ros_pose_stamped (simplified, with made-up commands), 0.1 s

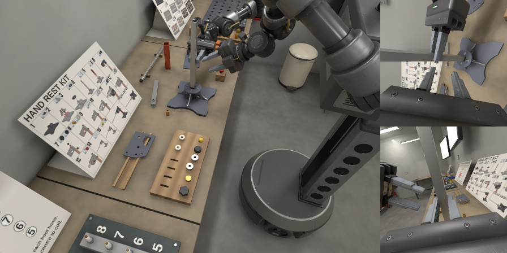R 611 77 206, 1 100 0, 100 -1 0, 20. L 543 102 216, 82 -1 -57, -57 0 -82, 40. Base. Camera 364 856 771, 20 -61 -77, -95 -33 1
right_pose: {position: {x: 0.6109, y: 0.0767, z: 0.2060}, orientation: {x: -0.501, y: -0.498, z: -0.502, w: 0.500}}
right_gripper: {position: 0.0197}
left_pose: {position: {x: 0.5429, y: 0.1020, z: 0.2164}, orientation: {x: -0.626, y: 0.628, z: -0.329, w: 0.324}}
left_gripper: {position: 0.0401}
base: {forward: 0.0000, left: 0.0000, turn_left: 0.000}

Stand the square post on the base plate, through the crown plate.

right_pose: {position: {x: 0.6098, y: 0.0772, z: 0.2038}, orientation: {x: -0.500, y: -0.497, z: -0.503, w: 0.500}}
right_gripper: {position: 0.0002}
left_pose: {position: {x: 0.5426, y: 0.1019, z: 0.2166}, orientation: {x: -0.626, y: 0.628, z: -0.329, w: 0.325}}
